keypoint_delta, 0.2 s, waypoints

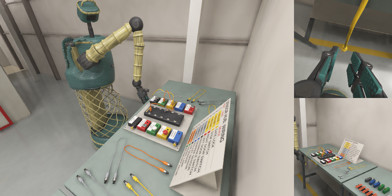R -35 756 1119, 39 89 -22, -57 5 -82, 31. Base. Camera 1510, -3 52 85, 100 5 0

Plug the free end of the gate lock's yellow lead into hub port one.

R507515497498501496503500504 B500500500
